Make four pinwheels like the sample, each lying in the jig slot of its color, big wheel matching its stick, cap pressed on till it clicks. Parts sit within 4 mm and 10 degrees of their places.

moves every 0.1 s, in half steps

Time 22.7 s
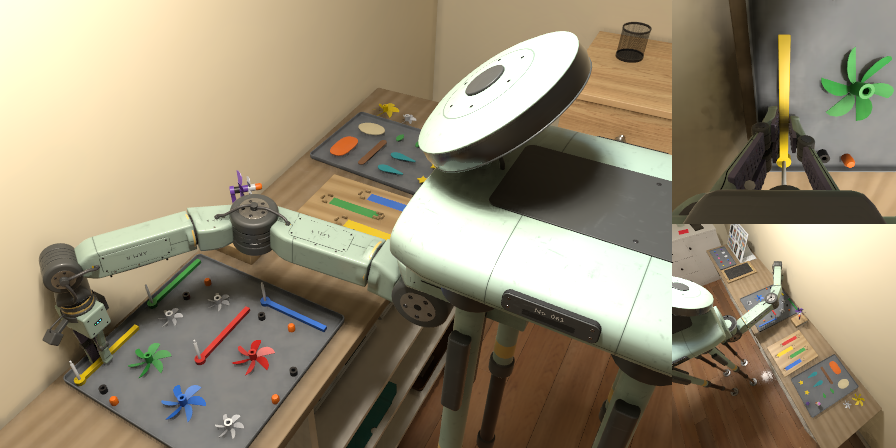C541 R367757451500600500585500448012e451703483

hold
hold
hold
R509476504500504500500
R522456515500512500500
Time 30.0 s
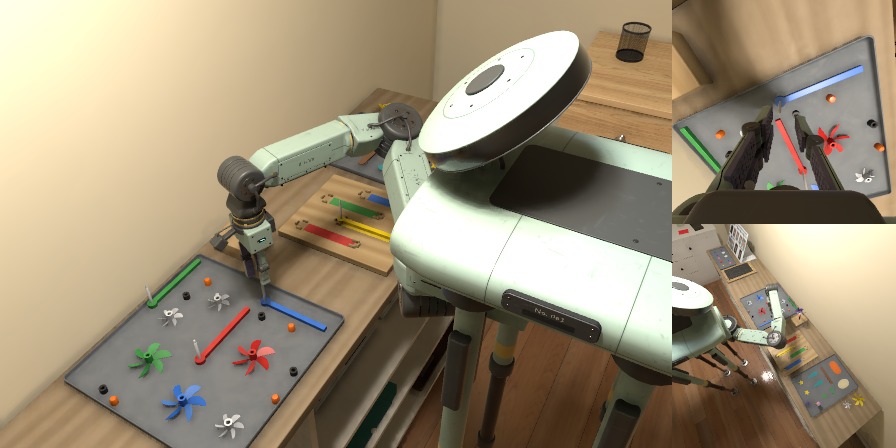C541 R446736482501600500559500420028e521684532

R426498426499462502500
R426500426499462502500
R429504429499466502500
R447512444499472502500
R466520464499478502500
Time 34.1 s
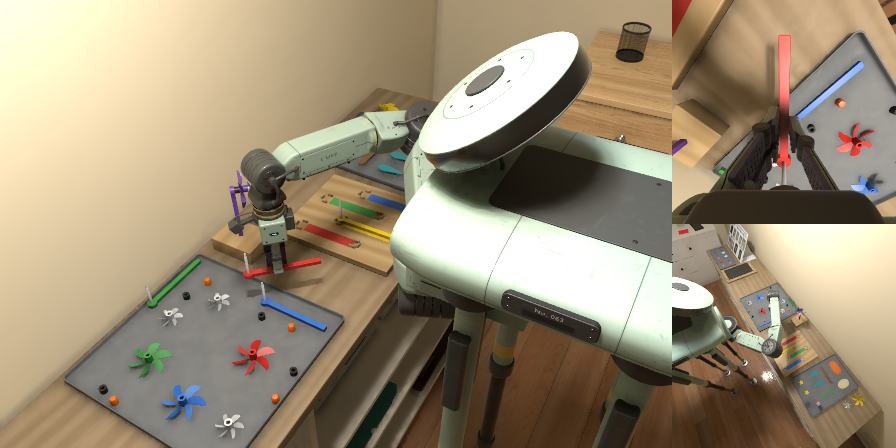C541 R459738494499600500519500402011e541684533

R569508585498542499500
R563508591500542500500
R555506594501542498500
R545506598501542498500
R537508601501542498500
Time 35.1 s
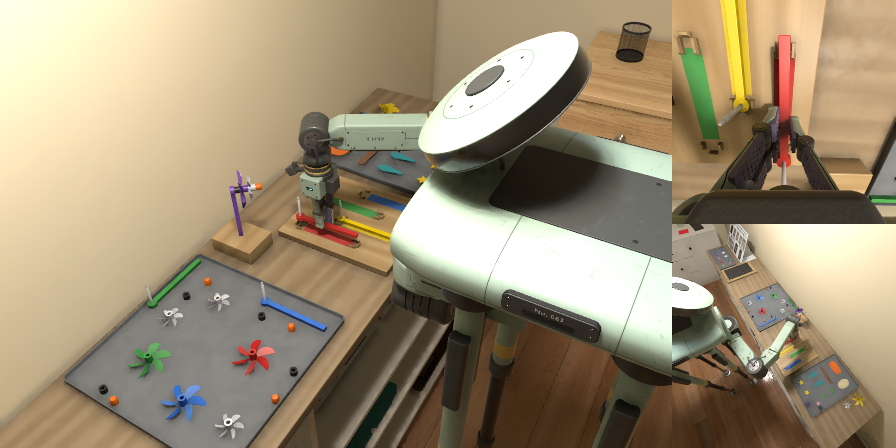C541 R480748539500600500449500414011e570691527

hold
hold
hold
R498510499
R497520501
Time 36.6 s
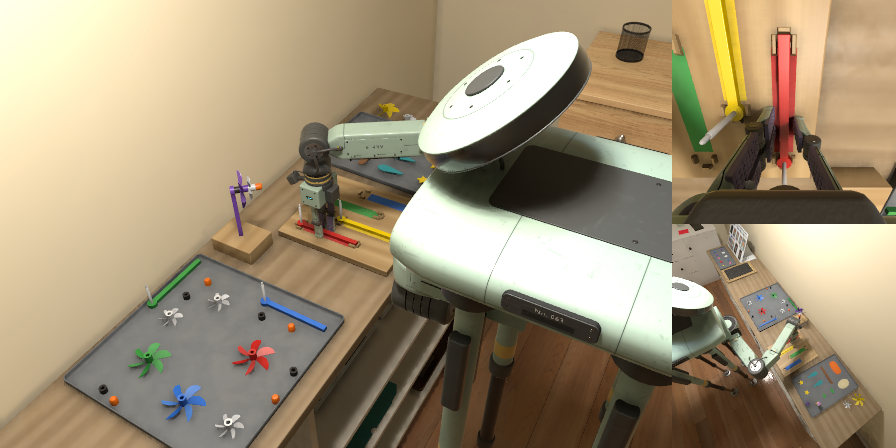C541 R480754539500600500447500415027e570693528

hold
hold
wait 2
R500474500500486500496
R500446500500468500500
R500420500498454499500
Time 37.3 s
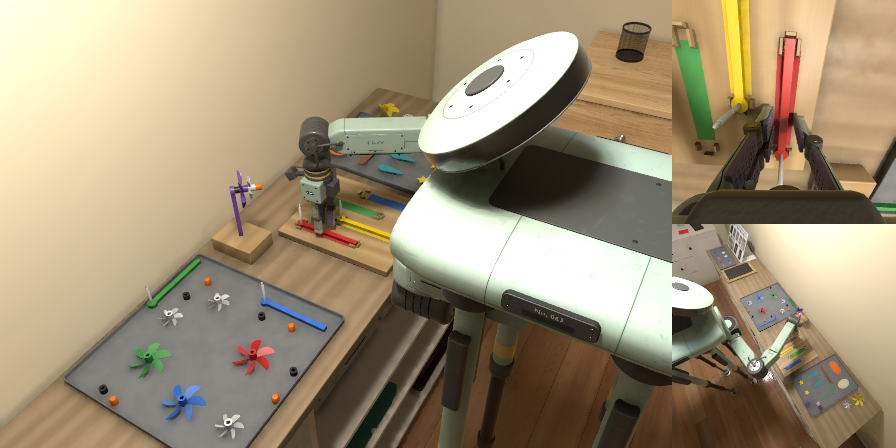C541 R480748539500600501457500410024e570691527

R498404499498444499500
R491398491499440497500
R482406478501438498500
R458440454501436498500
R439476432499436497500
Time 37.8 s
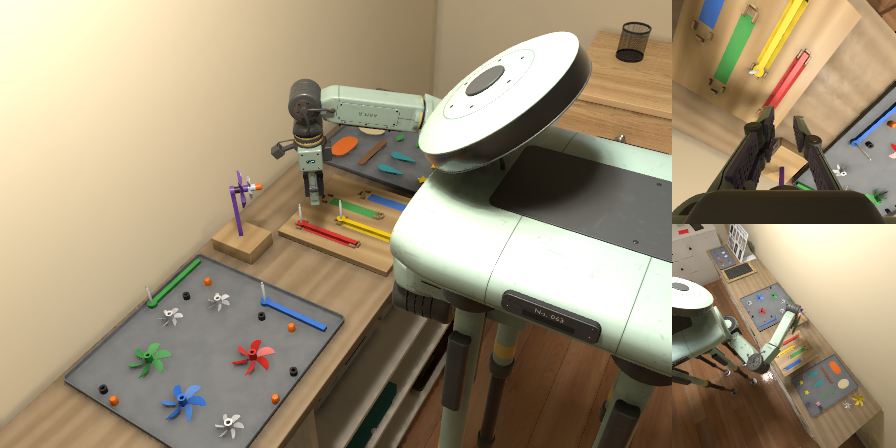C541 R476725534500600501511501401024e563684528

R428502422499438497500
R426512421501438498500
R425514423500438500500
R421514428500438500500
R416514434500438500500
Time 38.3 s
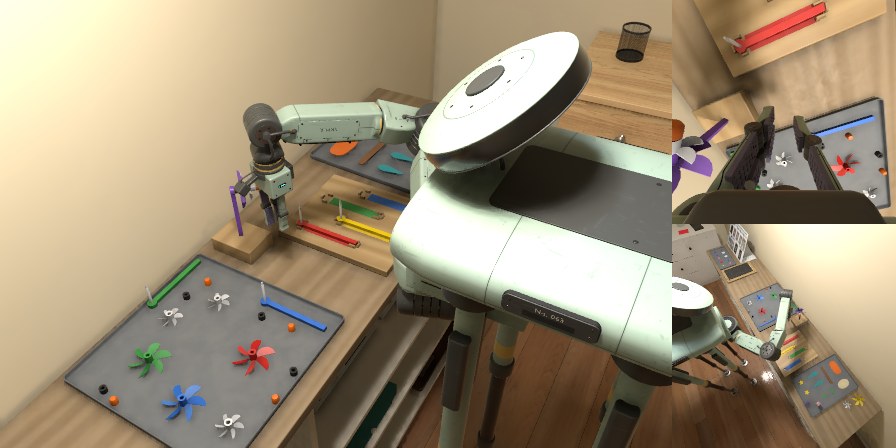C541 R455727514502600502565500424024e540685533

R412514439500438500500
R410514447500440500500
R406512452500438500500
R403512457502438501500
R401512461501438503500
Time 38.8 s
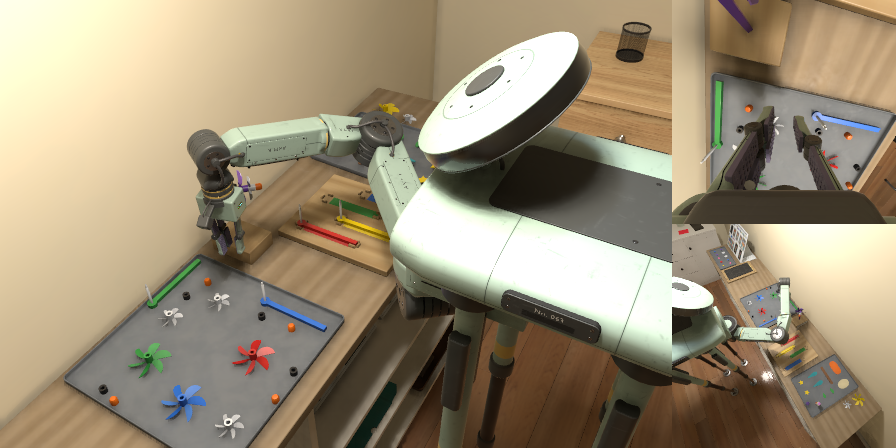C541 R430730499502600503596499473024e511688531

R399512466501440503500
R399510471502440501500
R398510472502440501500
R395512473501438503500
R397514474501438503500
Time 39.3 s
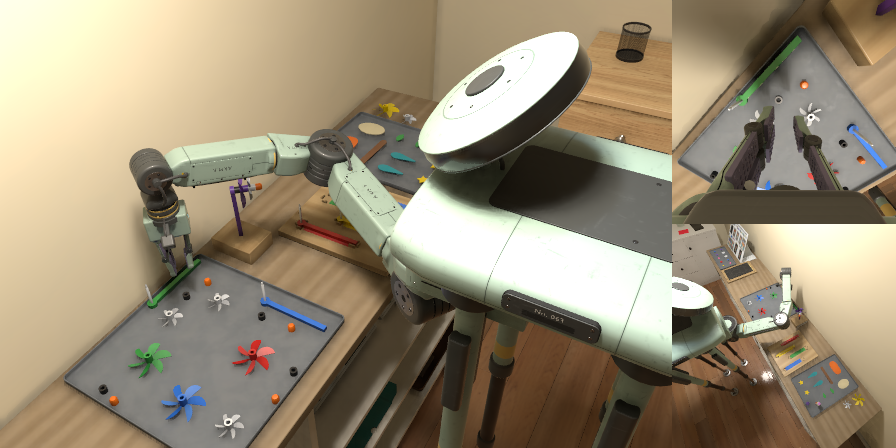C541 R402733490500600504595499530024e485692521

R404516475501440503500
R425522481501452503500
R451526491501466503500
R475518497501482503500
R493506501
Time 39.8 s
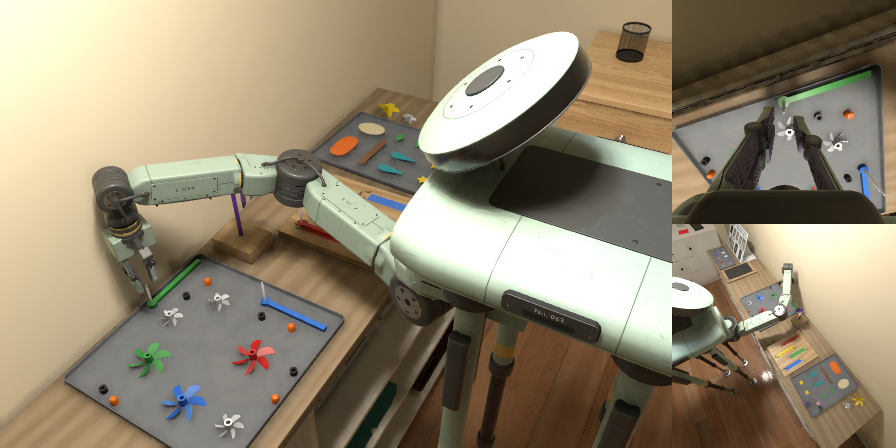C541 R385739486498600504577499564024e471696511

R501500503501500503500
R501500503
R499502502
R499520502
R499538502
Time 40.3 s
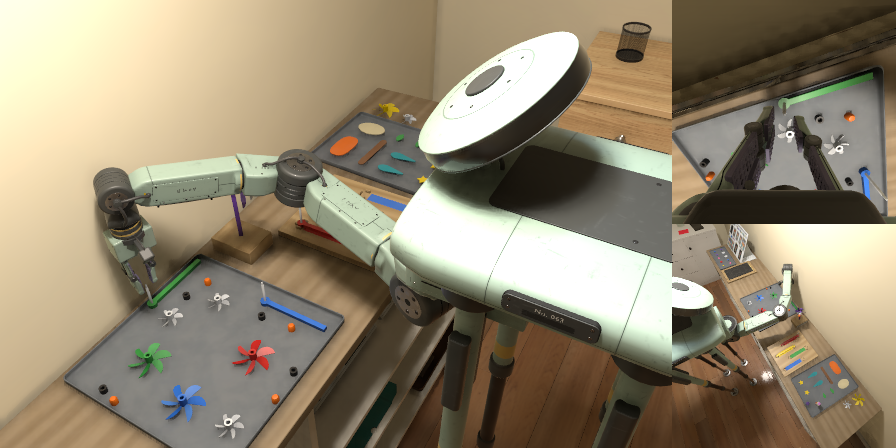C541 R385740486497600504577500564024e471697511

R501546503
R501546503
R499540502
R500532500
R500518500
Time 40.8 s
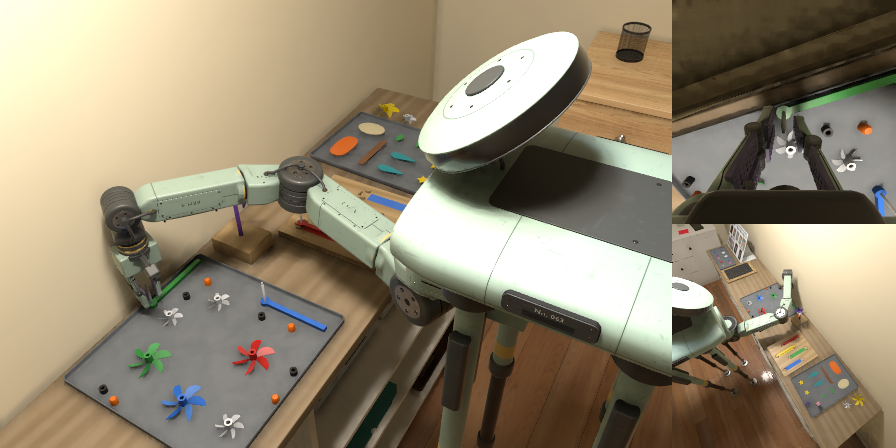C541 R385752486497600504577500564024e472702513

hold
R500500500
R500500500500500500476
hold
hold
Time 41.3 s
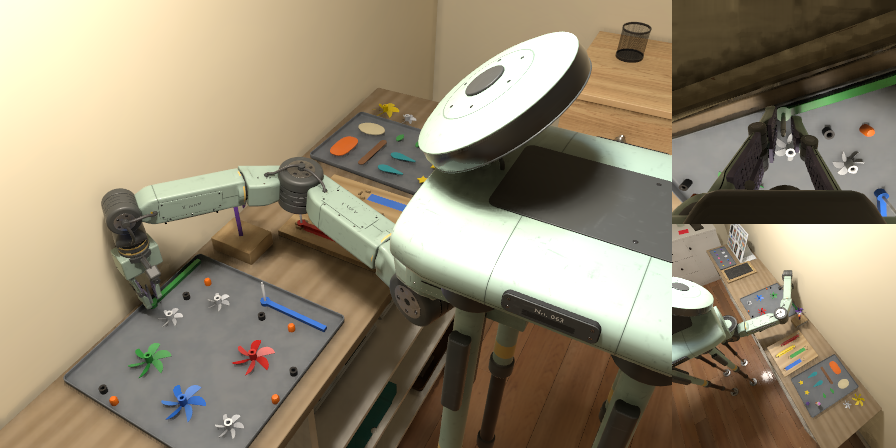C541 R385752486497600504577500564014e472702513

hold
hold
hold
hold
hold
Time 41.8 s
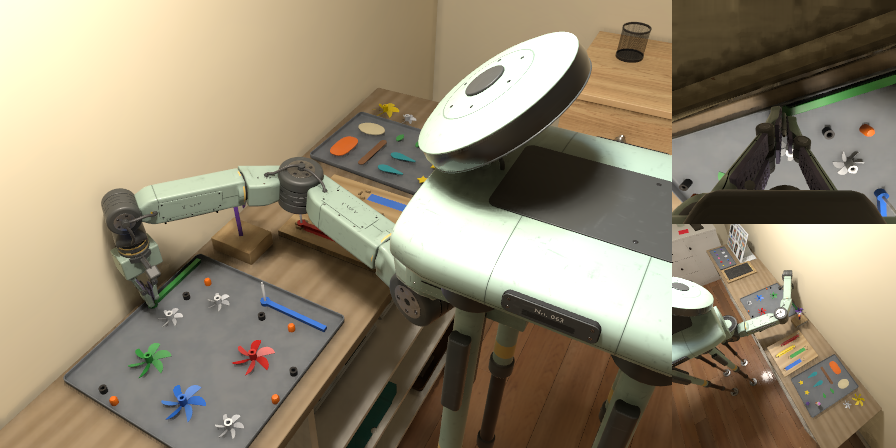C541 R385752486497600504577500564005e472702513

hold
hold
R502476501500504500500
R508450502500508500500
R531434510500516500500
R557432520500526500500
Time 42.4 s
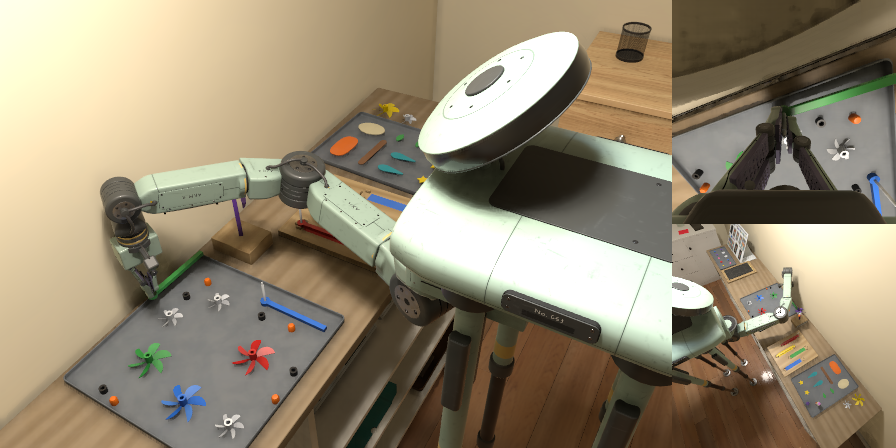C541 R388744487497600504581500559005e474698514

R578444527500530500500
R591460532498530499500e577468547
R595476533499530497500e588462543
R600482536499532497500e593468541
R601490534499530497500
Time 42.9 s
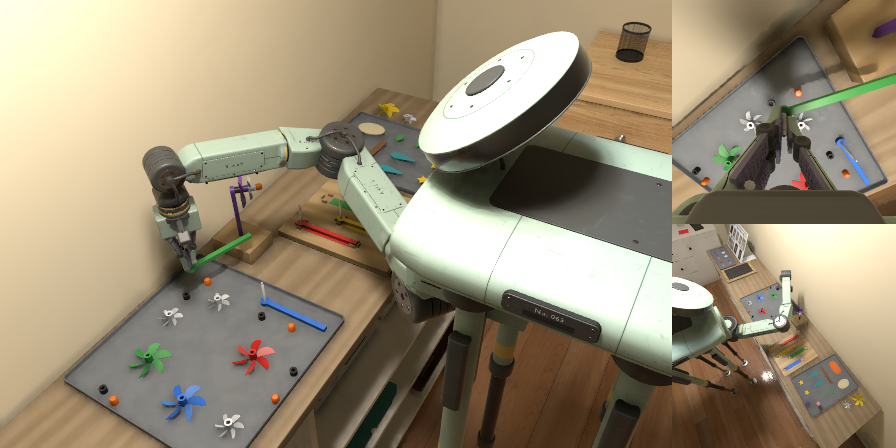C541 R412733495497600505594501534005e496689526

R601492534499530497500
R600492536499532497500
R599492538499532497500
R600492542498530499500
R594492548498530499500
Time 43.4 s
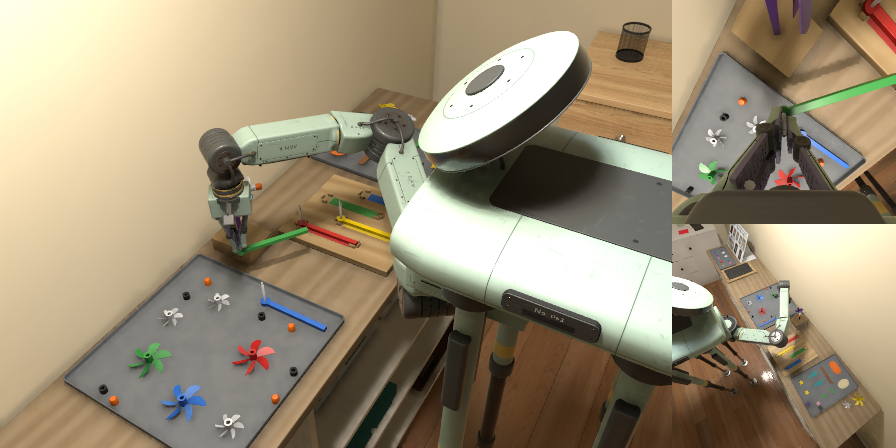C541 R438731505499600505600501506005e522687533

R589492555499532497500
R585492564499532497500
R577492571499530497500
R572490578501530498500
R562490584500530500500
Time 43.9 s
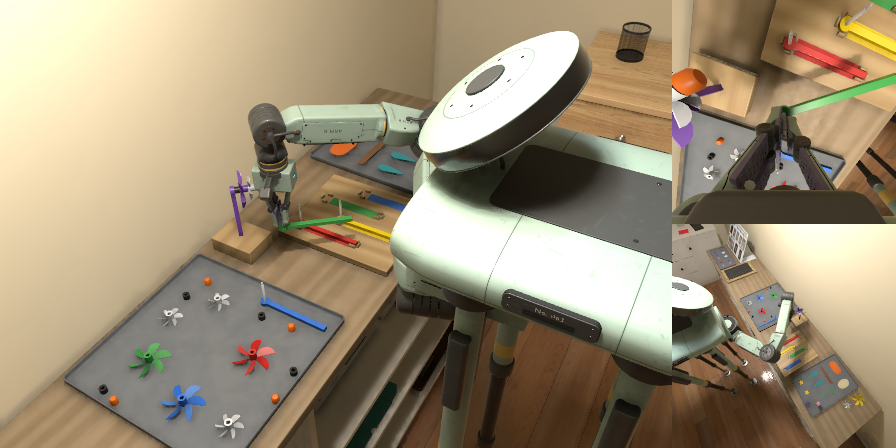C541 R460728523501600505597500478005e547688533

R557490591500532500500
R547490593501530498500
R540492598501530498500
R534496598503530499500
R533502599503530499500
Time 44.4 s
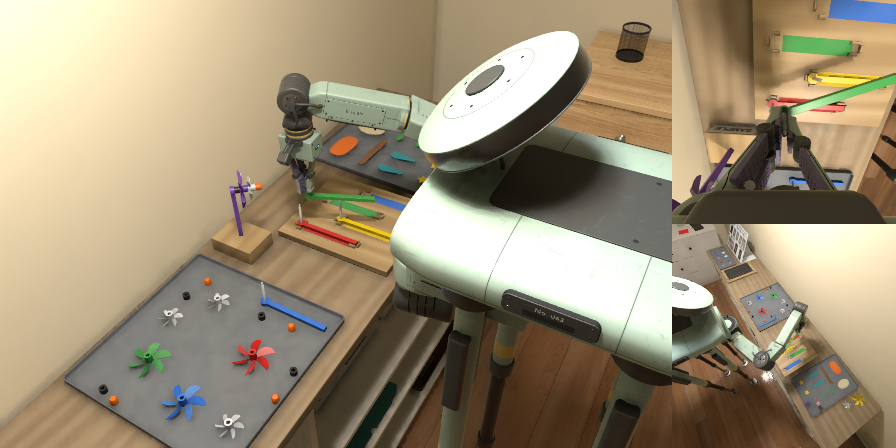C541 R473726549502600504587500450005e558688531

R531516594503530499500
R530532591502530501500e506508501
R524554575502528501500e508498497
R519570559502528501500e507504499
R512570536503524499500
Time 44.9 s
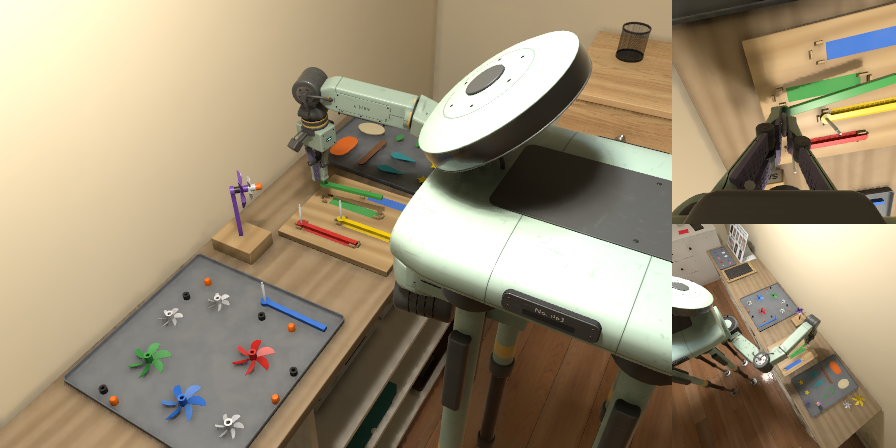C541 R481737571503600503570500429005e559690531

R504556515502516501500
R499532502502508501500
R498508499
R498500499500500500500
hold
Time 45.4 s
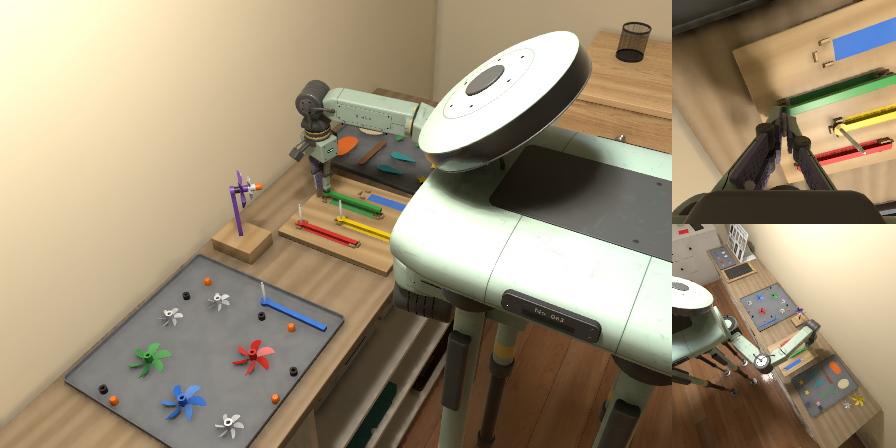C541 R481745573503600503564500423005e560693531

R500502500
R500510500
R499518497
R499520497
R500518500
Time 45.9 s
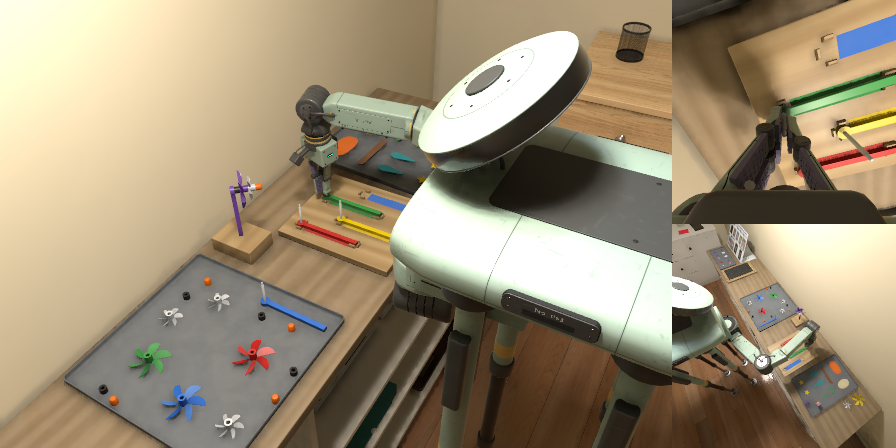C541 R481748572504600503564500423005e560694532

R500510500500502500500
hold
R500502500
hold
R500502500500500500522
hold
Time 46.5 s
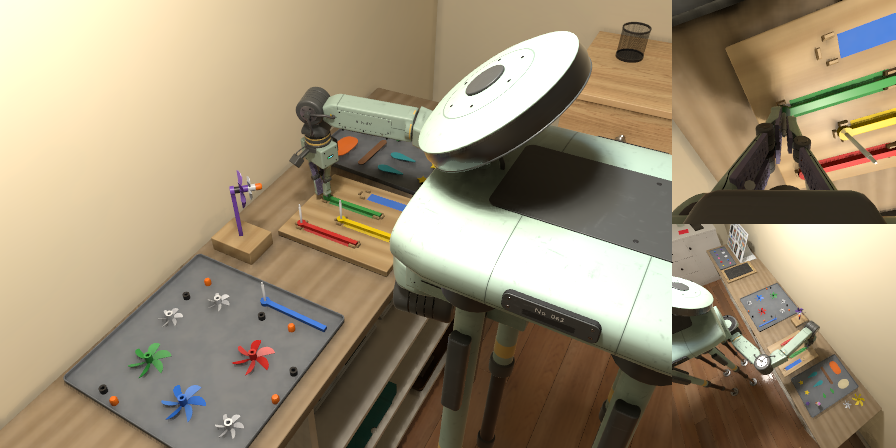C541 R481749572504600503564500423005e560695532

hold
hold
hold
hold
hold
hold
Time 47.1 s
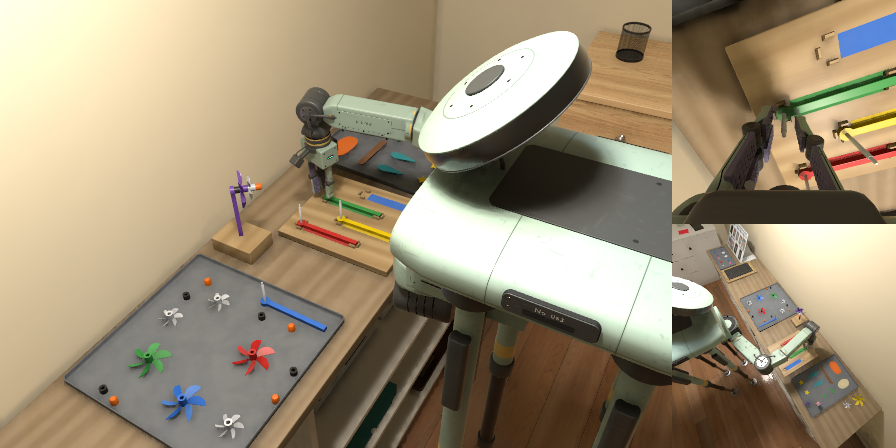C541 R481749572504600503564500423028e560695532

R500476500500506500500
R500448500500514500500
R500422500499522502500
R498412495499526502500
R496412471498530499500
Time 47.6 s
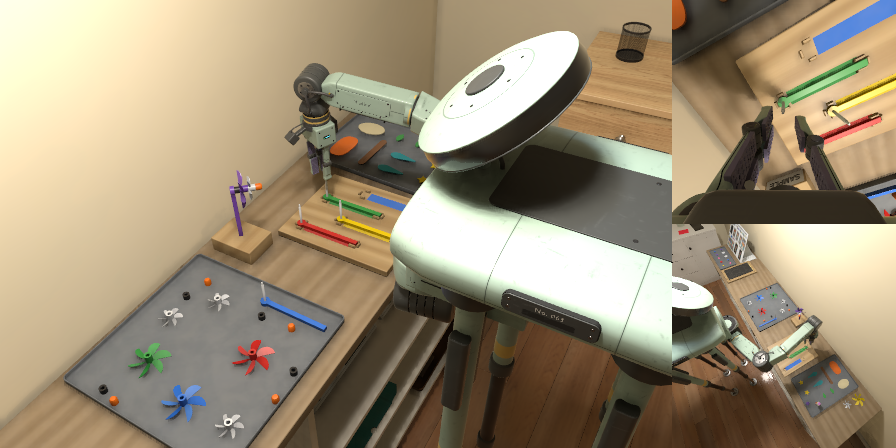C541 R481732571503600502549501413028e559687530

R490430445498530499500
R485462423499530502500
R481492407499530502500
R478506399497530501500
R478510399497530501500
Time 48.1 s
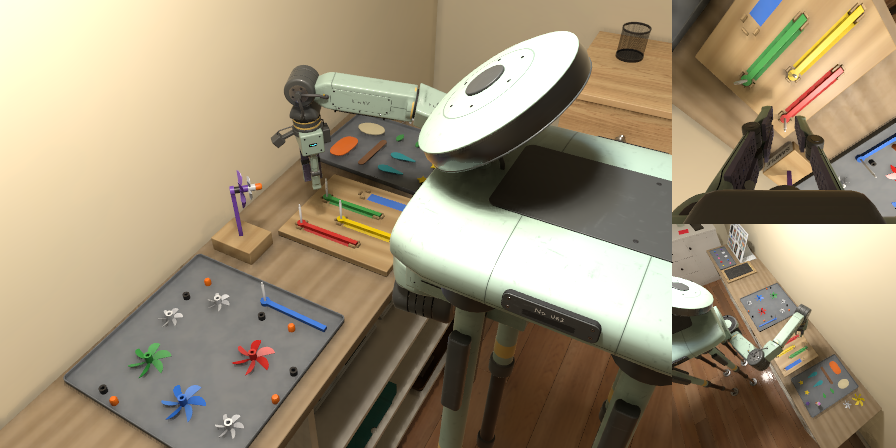C541 R476725548503600501523500403028e561679526

R479510398497530501500e502504501
R479508398499530502500e496508505
R479508402499530502500
R478508397497530501500e485496504
R478508397497530501500e477506511
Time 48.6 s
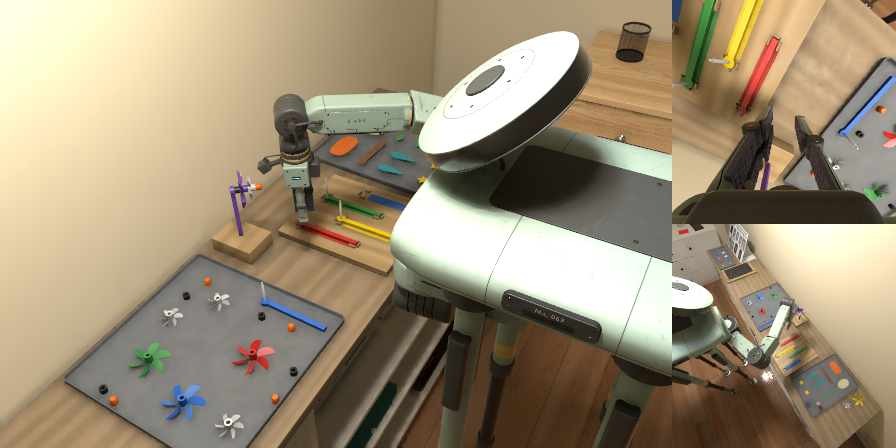C541 R471727521502600501494501400028e560677526

R478510399497530501500e468514516
R478510399499530502500e462510515
R480510400499530502500e458496509
R479508398499530502500e448500511
R479510398499530502500e435512516
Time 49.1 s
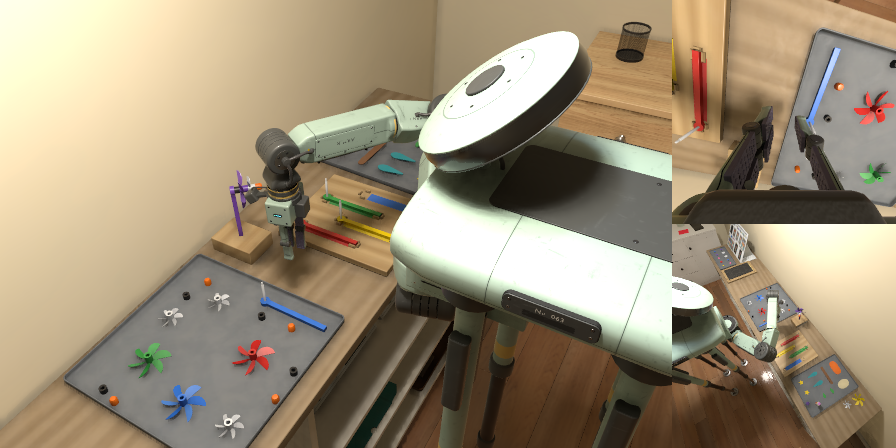C541 R465730493501600501466501406028e548678529

R480520407497530501500e431512514
R482530416497528501500e432512513
R489540444499524502500e448526513
R494542471499518502500e471528511
R498526490
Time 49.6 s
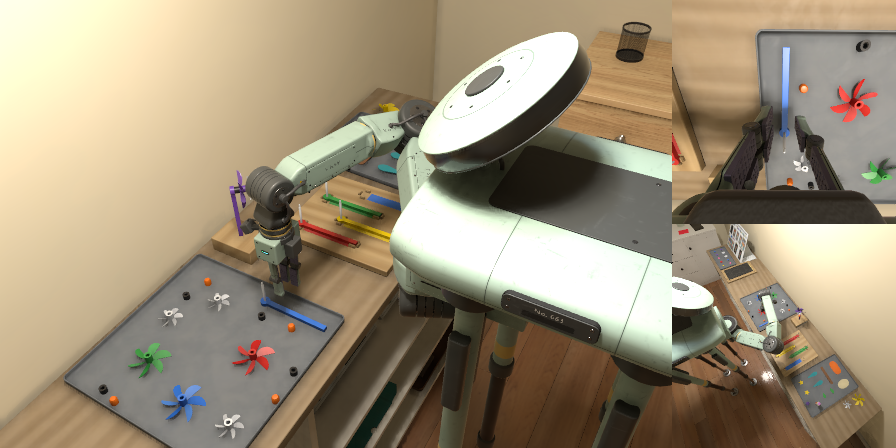C541 R462739477500600500447500415028e533683532

R499508497
hold
hold
R499526502
R500554500
R501568498
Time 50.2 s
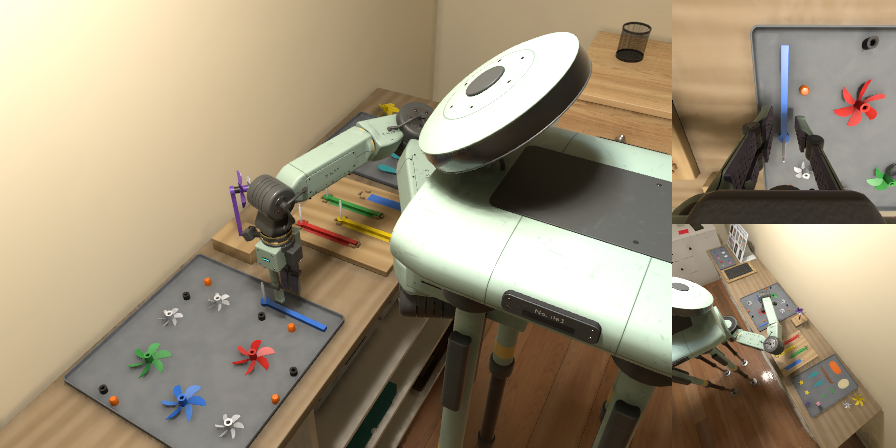C541 R462745477500600500447500415028e533685533

R503566499
R502556501
R500540500
R500520500
hold
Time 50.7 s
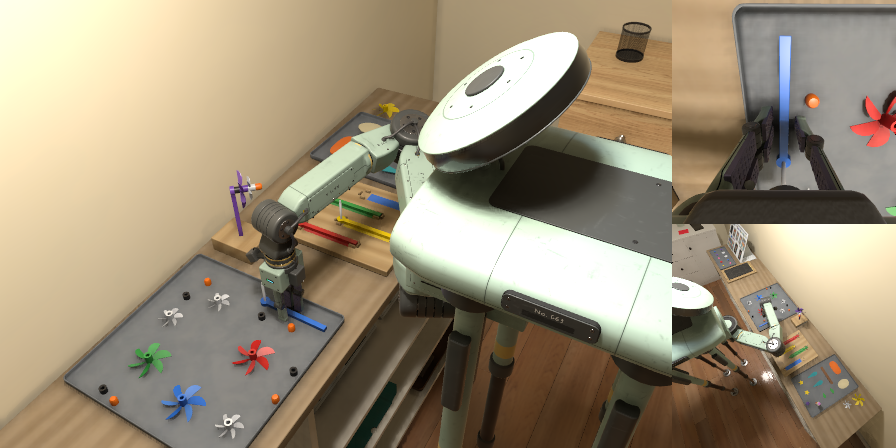C541 R462758477500600500447500415028e531690535

hold
R500498500500500500472
hold
R500500500
hold
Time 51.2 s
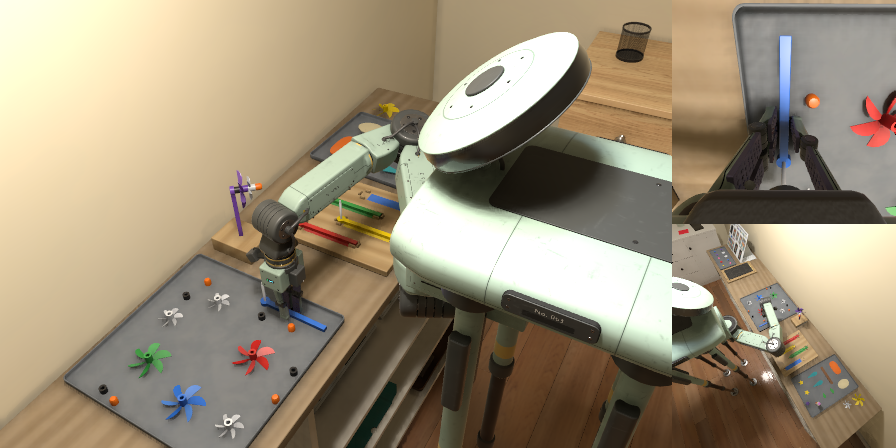C541 R462757477500600500447500415014e532690535

hold
hold
hold
hold
hold
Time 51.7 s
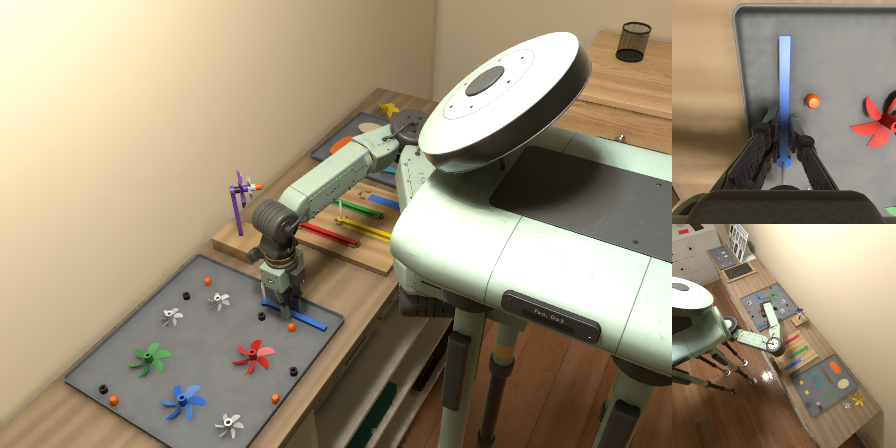C541 R462757477500600500447500415011e532690535

hold
R505476503
R518452508
R548448525
R577458538e607512493
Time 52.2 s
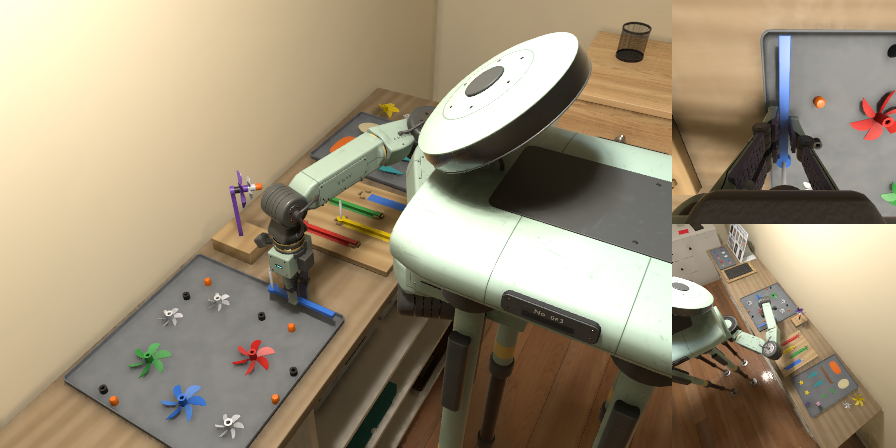C541 R469748481499600500447500415011e540687534

R592474549
R594488555
R588494563
R583496574
R573496585e611526446
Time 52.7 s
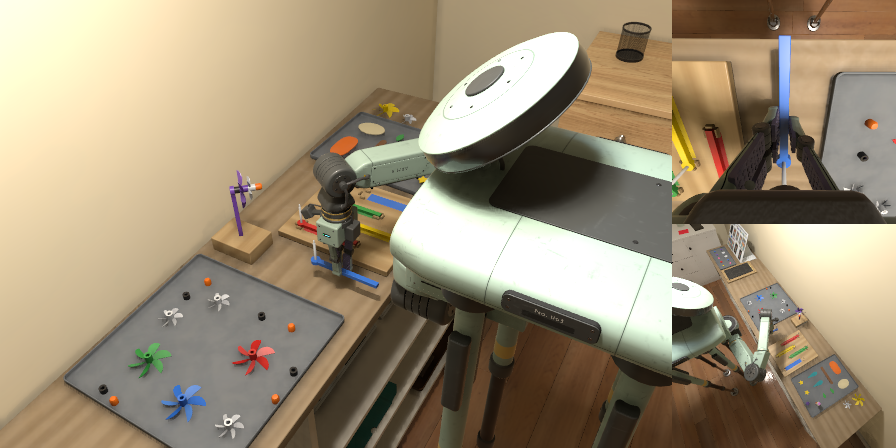C541 R493745498499600500447499415011e575698526

R562496590e593504442
R555496596e573486443
R549494602e557480449
R543494602e536492466
R540496607e524502478
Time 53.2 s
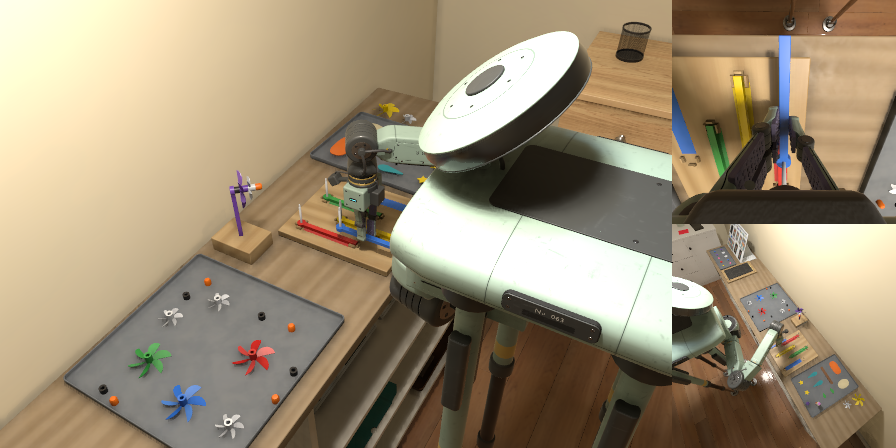C541 R506744525500600499447499415011e594697513

R537496605e513482482
R537496605e506478487
R537496605e501494498
R537502605e494508508
R536510607
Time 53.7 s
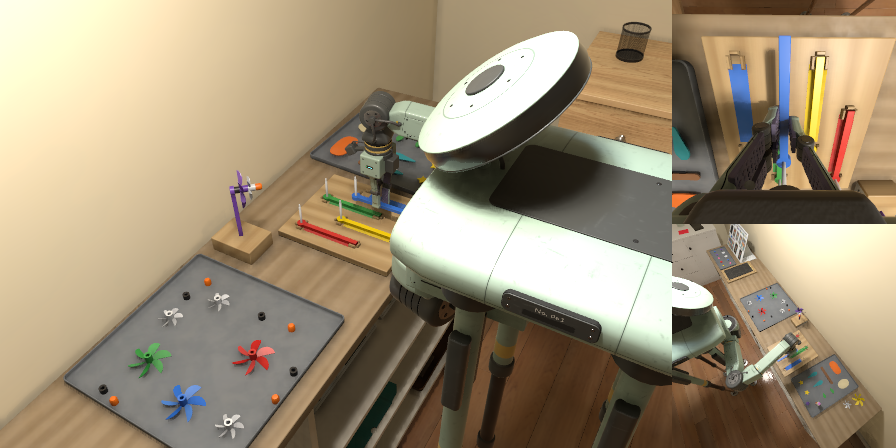C541 R515743550500600499447499415011e595696511

R533520599
R523528573
R515534544
R506524520
hold
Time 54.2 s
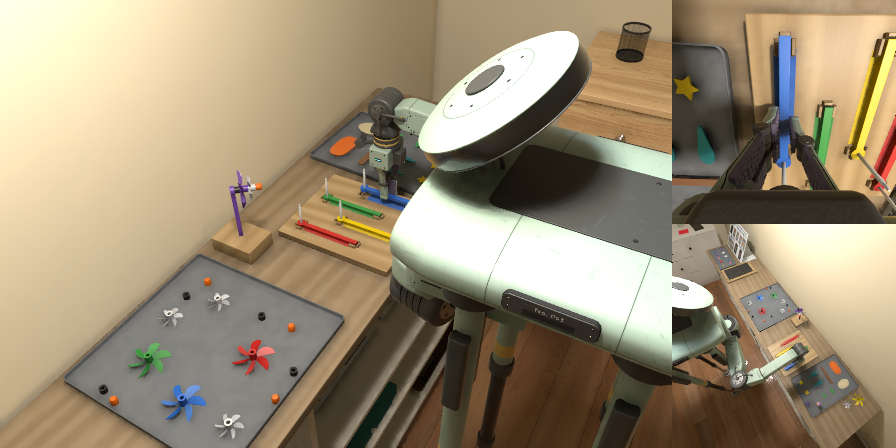C541 R521750567500600500447500415011e593700514

R500500500
hold
R500502500
R500510500
R501518498
R501520498
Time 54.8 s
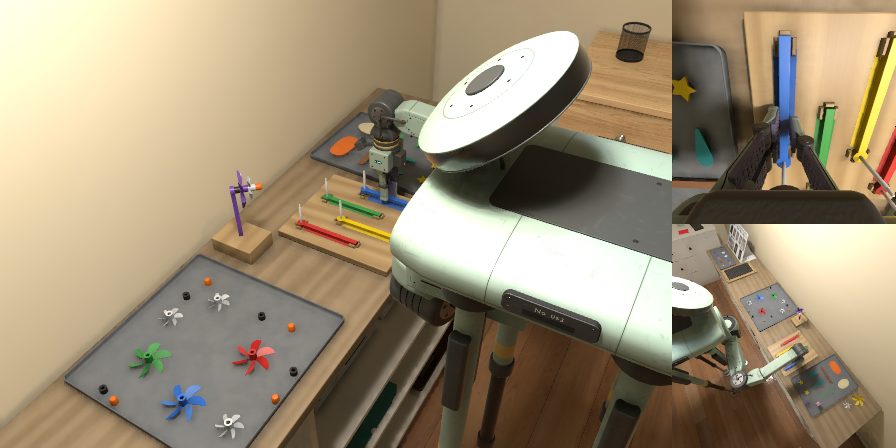C541 R521752567500600500447500415011e593701514

R500518500
R500510500
R500506500
hold
hold
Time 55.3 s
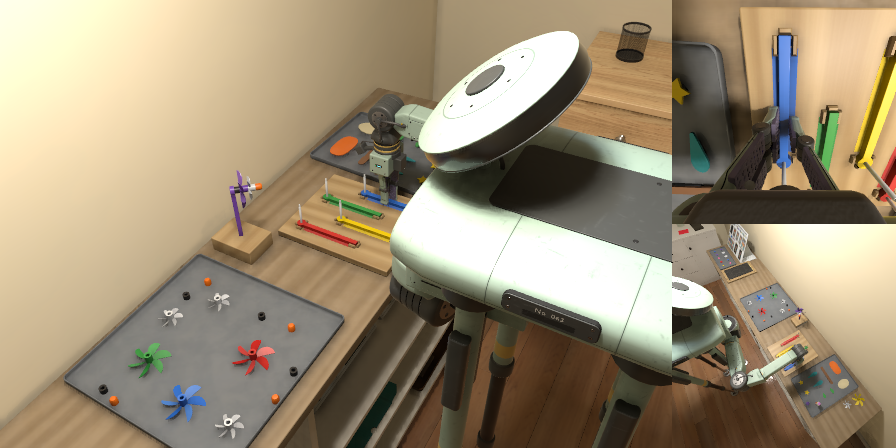C541 R521754567500600500447500415011e593702514

R500502500500500500517
hold
hold
hold
hold
